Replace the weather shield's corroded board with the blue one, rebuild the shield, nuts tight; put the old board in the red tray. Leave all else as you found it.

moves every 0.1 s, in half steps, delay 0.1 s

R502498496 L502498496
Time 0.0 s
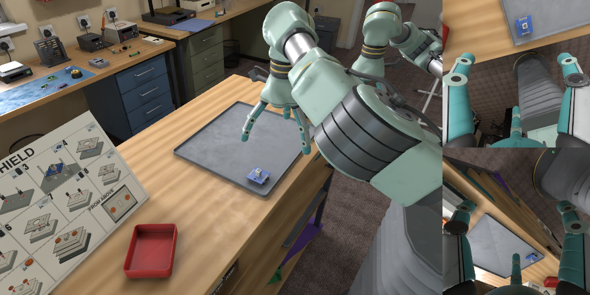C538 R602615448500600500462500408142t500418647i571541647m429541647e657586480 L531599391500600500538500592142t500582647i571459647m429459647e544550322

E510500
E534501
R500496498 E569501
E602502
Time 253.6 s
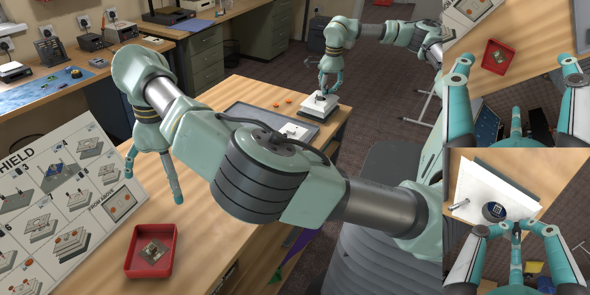C538 R602641518500600500563500578013t500486646i513508646m487507647e669585497 L466606366500600500554500584142t500582647i571459647m429459647e511557312

R501474498t500496500i503502500m497502500
R500452497502502501500t500492500i508504500m493504500
R493430489t500493500i506503500
R482424474
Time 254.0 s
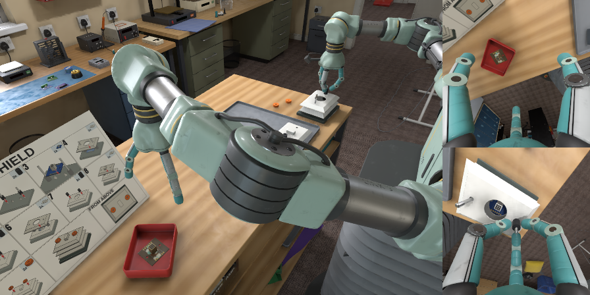C538 R601635518500600500564500577027t500479646i519511646m482511646e669582497 L466606366500600500554500584142t500582647i571459647m429459647e511557312

R454444443t500498500
R425472412t500499500
R405494390
R399502382
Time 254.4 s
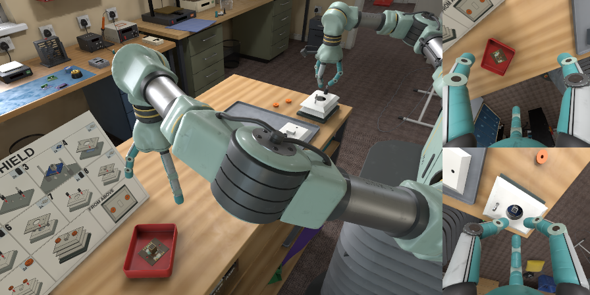C538 R591628505500600501564500577031t500477646i520512646m480512647e660578498 L466606366500600500554500584142t500582647i571459647m429459647e511557312

R399510379
R397518377
R400528383
R403536388
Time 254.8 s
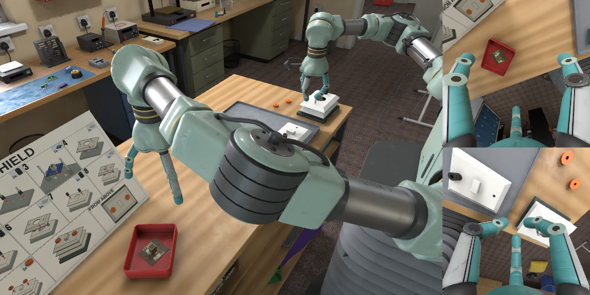C538 R572631484500600501564499577031t500476646i520512646m479512647e641578497 L466606366500600500554500584142t500582647i571459647m429459647e511556312

R408542392
R411544395499502502500
R423540408
R440530425
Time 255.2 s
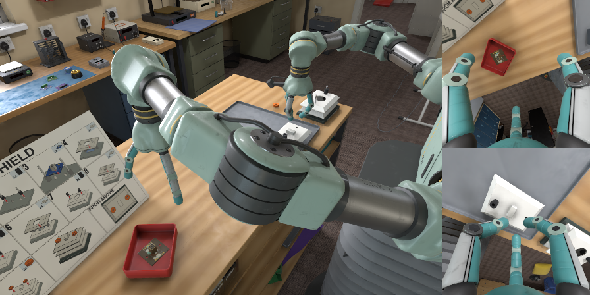C538 R556639465501600500564499576031t500476646i520512646m479512647e621583493 L466606366500600500554500584142t500582647i571459647m429459647e511556312

R461520451
R478512468
R490506484
hold
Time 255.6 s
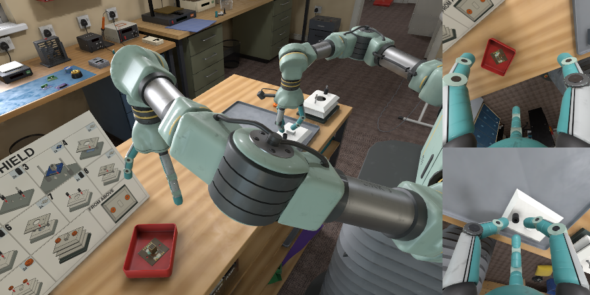C538 R551642458500600500565500576031t500476646i520512646m479512647e614584490 L466606366500600500554500584142t500582647i571459647m429459647e511556312

hold
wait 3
R504498501
hold
hold
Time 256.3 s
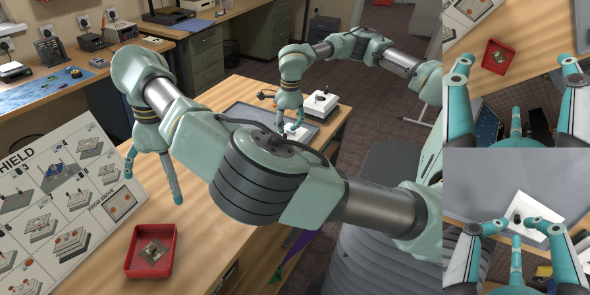C538 R550643458500600500565500576031t500476646i520512646m479512647e613585490 L466606366500600500554500584142t500582647i571459647m429459647e511556312

hold
R503514503
R503530503
R506540502
R506534500
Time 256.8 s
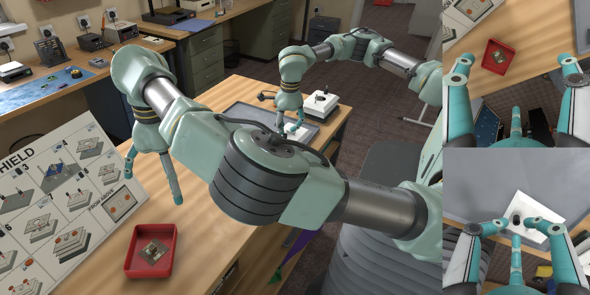C538 R551645458500600500565500576031t500476646i520512646m479512647e614586490 L466606366500600500554500584142t500582647i571459647m429459647e511556312

R506526500
R503518500
R503512500
R503506500
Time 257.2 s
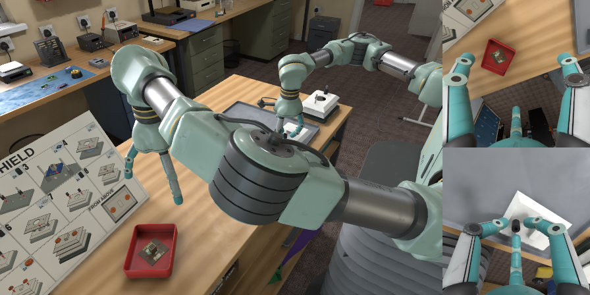C538 R551651459500600500564500576031t500476646i520512646m479512647e614590491 L466606366500600500554500584142t500582647i571459647m429459647e511556312

R504502498
R504502498
hold
hold
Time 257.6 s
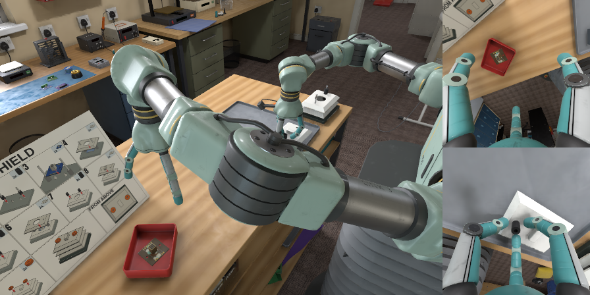C538 R551652459500600500565500576031t500476646i520512646m479512647e614591491 L466606366500600500554500584142t500582647i571459647m429459647e511556312

hold
Rt500503500i497498500m504498500
Rt500504500i496498500
Rt500504500m504498500
Rt500504500i496498500m504498500
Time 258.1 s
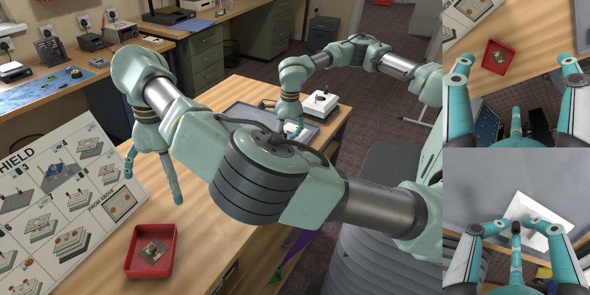C538 R551652459500600500565500576025t500479646i518510646m482510647e614591491 L466606366500600500554500584142t500582647i571459647m429459647e511556312

Rt500504500i496498500m504498500
Rt500504500i496498500m504497500
Rt500504500i496498500m504497500
Rt500504500i496498500m504497500
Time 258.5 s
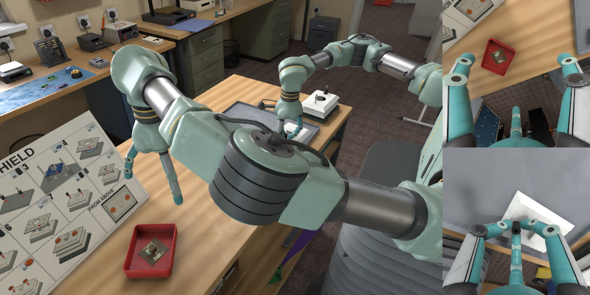C538 R551652459500600500565500576014t500485646i513508646m487507647e614591491 L466606366500600500554500584142t500582647i571459647m429459647e511556312

Rt500504500i496497500m505498500
Rt500502499i497498498m504498498
R503494500t500505497i493496495m508496495
R503474503t500506496i492495494m509495494
R508450509m508496495
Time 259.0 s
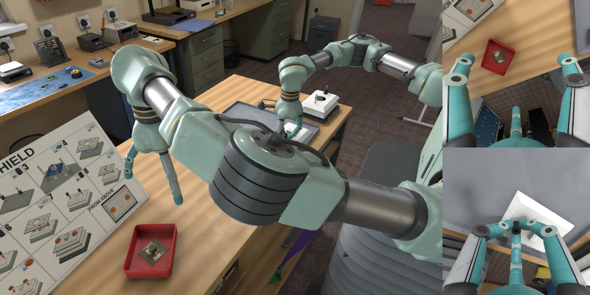C538 R551652459500600500565500576011t500486646i512507646m489506647e614590491 L466606366500600500554500584142t500582647i571459647m429459647e511556312

R529434533i492496496
R553434558t500505498m507497496
R573438578
R580444587
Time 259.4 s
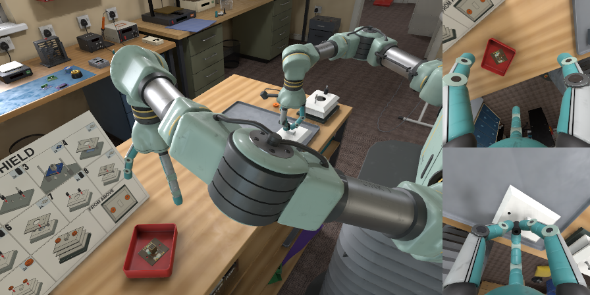C538 R557641465500600500565500576011t500486646i512507646m489506646e624583494 L466606366500600500554500584142t500582647i571459647m429459647e511556312

R582448592
R584452593
R584454593501498498500
R584458590
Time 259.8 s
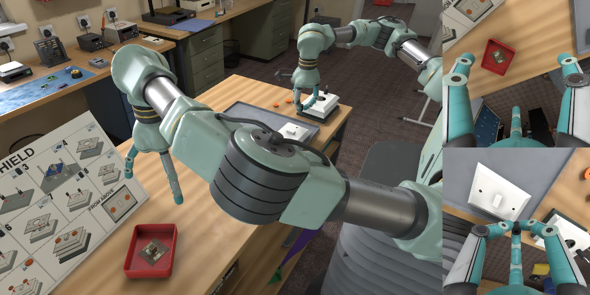C538 R571633482499600500564500576011t500486646i512507646m489506646e642578498 L466606366500600500554500584142t500582647i571459647m429459647e511556312

R580468585
R571480577
R554494557
R535500536
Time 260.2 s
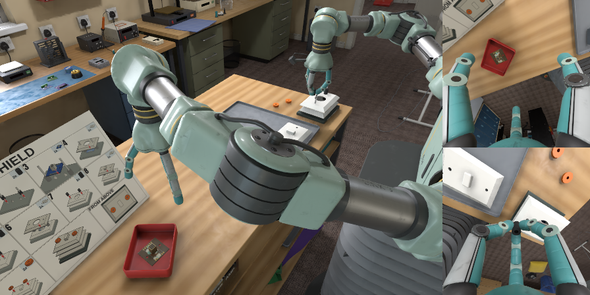C538 R584628497500600500564500577011t500486646i512507646m489506646e656577498 L466606366500600500554500584142t500582647i571459647m429459647e511556312

R518502516
hold
R501498498
hold
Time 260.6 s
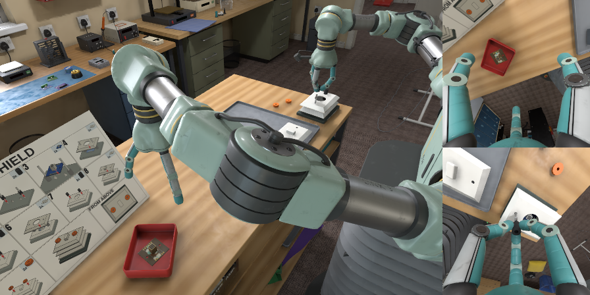C538 R587628501500600500564500577011t500486646i512507646m489506646e658578498 L466606366500600500554500584142t500582647i571459647m429459647e511557312

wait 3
R500496497
hold
hold
R501498496
hold
hold
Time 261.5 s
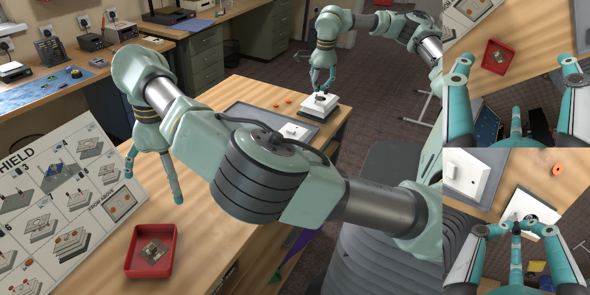C538 R587628500500600500564500577011t500486646i512507646m489506646e657577498 L466606366500600500554500584142t500582647i571459647m429459647e511556312

R501504498
R501512498i493495496m507498497
R503514497
R501510496
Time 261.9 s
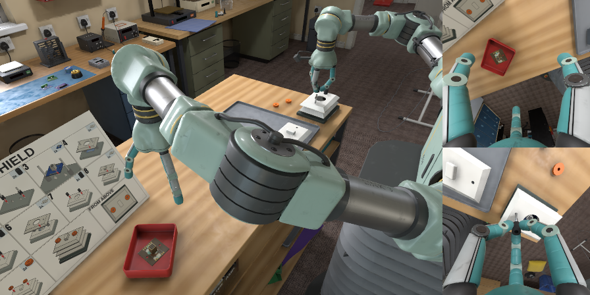C538 R587629500500600500564500577011t500486646i512507646m489506646e657578498 L466606366500600500554500584142t500582647i571459647m429459647e511556312

R500506497
R498504499
R500502497
hold
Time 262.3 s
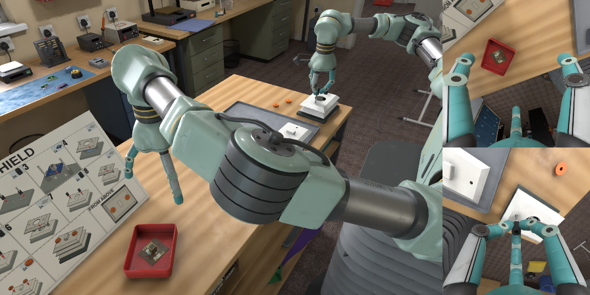C538 R587632500500600500564500577011t500486646i512507646m489506646e657579498 L466606366500600500554500584142t500582647i571459647m429459647e511556312

R502498494
R504498495
R505498497
R506498500
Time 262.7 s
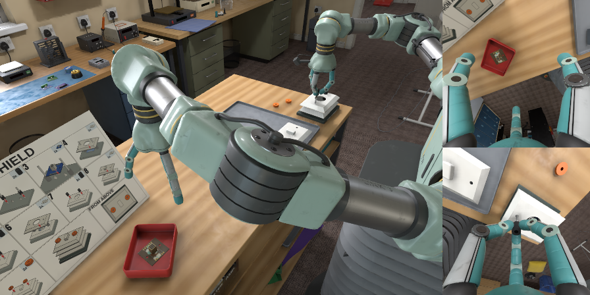C538 R587632500500600500564500577011t500486646i512507646m489507646e657579498 L466606366500600500554500584142t500582647i571459647m429459647e511556312

R504498501
hold
R502500501
R500500500
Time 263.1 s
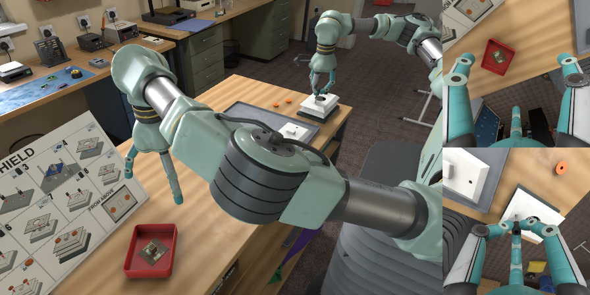C538 R587632500500600500564500577011t500486646i512507646m489506646e658579498 L466606366500600500554500584142t500582647i571459647m429459647e511556312

hold
R498498496
R500502497
R500504497i492496496m506496497
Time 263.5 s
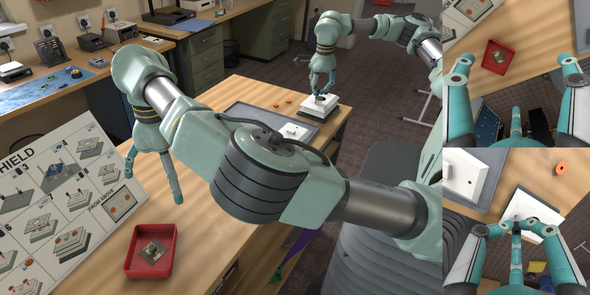C538 R587632500500600500564500577011t500486646i512507646m489507646e658579498 L466606366500600500554500584142t500582647i571459647m429459647e511556312

R500504497
hold
hold
hold
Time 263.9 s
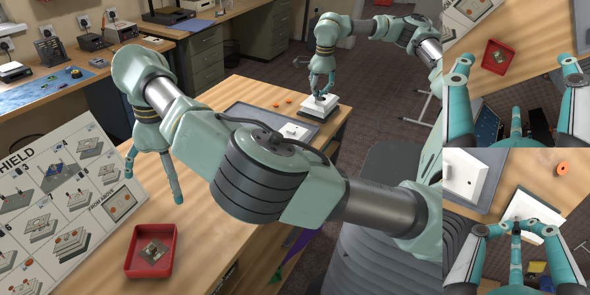C538 R587633500500600500564500577011t500486646i512507646m489506646e657580498 L466606366500600500554500584142t500582647i571459647m429459647e511556312

R503510497
R504524498
R504534498
R503534497
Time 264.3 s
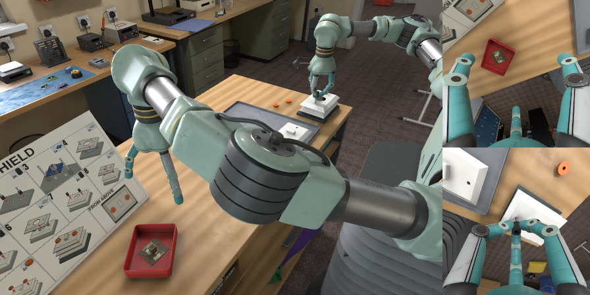C538 R587636500500600500564500577011t500486646i512507646m489506646e658582498 L466606366500600500554500584142t500582647i571459647m429459647e511556312

R500526497
R500518497
hold
R501502498
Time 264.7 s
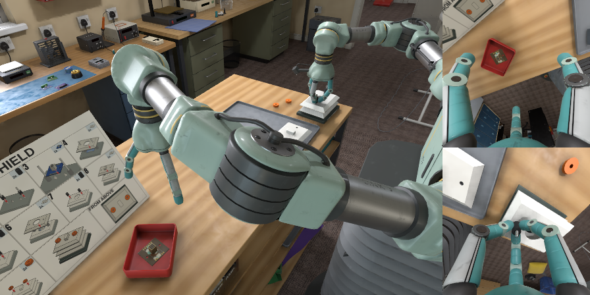C538 R587641500500600500564500577011t500486646i512507646m489506646e658584499 L466606366500600500554500584142t500582647i571459647m429459647e511556312

Rt501506497i492495496m507498497
Rt500504498i494496497m507497496
Rm506497497
hold
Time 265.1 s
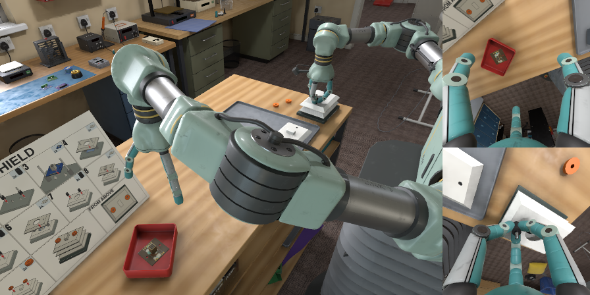C538 R587641500500600500564500577007t500488645i510506645m490505645e658584499 L466606366500600500554500584142t500582647i571459647m429459647e511556312

Rt500503499i495497498m505498498
R501498498500498500500t500501499i498499499m502500499
Rt500499500i501501500m499501500
R501496498t500498500i502501500m498502500
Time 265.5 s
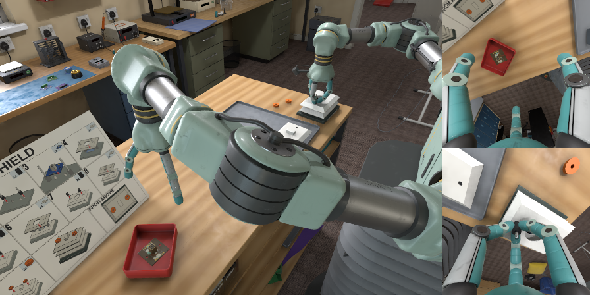C538 R587641500500600500563500577007t500488645i510506645m491504645e658584499 L466606366500600500554500584142t500582647i571459647m429459647e511556312

R503490497500502500500t500496500i503502500m496502500
R501470498t500495500i504502500m495503500
R500448497500504500500t500488501i511506501m488507501
R491432489500514500500t500489501i510506501m489507501
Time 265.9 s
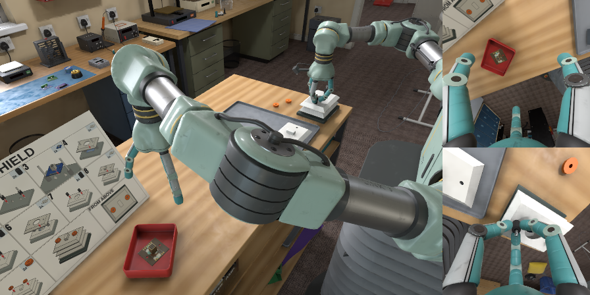C538 R587639500500600500564500577016t500483645i514508645m486507645e658583499 L466606366500600500554500584142t500582647i571459647m429459647e511557312

R481430476500530500500t500491501i508505501
R464452459500554500500m496503501
R452480446500574500500i502501500
R443506438500586500500
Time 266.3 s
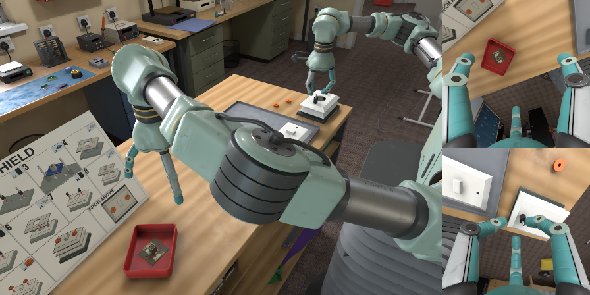C538 R582629495500600500583500556038t500472646i523514647m476513647e652578498 L466606366500600500554500584142t500582647i571459647m429459647e511556312

R443520435500590500500
R441530436500590500500
R441536436499590502500
R438538437499590502500
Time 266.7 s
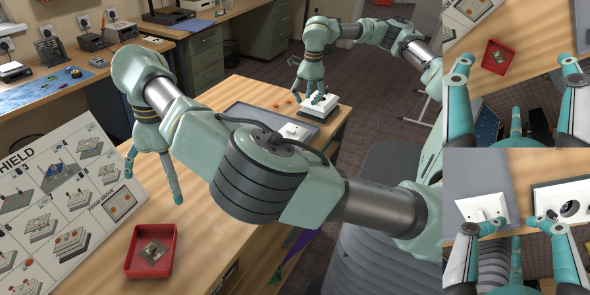C538 R571634484500600500600500505039t500472646i524514646m476513647e640583498 L466606366500600500554500584142t500582647i571459647m429459647e511556312

R438538437500590500500
R440536438500588500500
R444532442500584500500
R458524454502566501500
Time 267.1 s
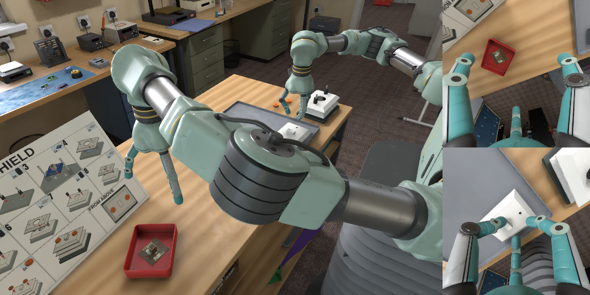C538 R560641473500600500588499453039t500472646i524514646m476513647e626589495 L466606366500600500554500584142t500582647i571459647m429459647e511556312

R472514468502546501500
R487506484502524501500
R497500492499510502500
hold
